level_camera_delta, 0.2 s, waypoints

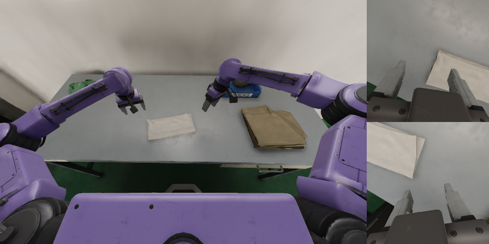R 135 489 412, -20 98 -3, 75 18 64, 60. L -247 489 392, -9 98 15, 94 3 34, 80. Base. Head 0 57. Camera 1453, 0 84 54, 100 0 0

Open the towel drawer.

R502500500500500500500 L501500500500500500500 B500500462
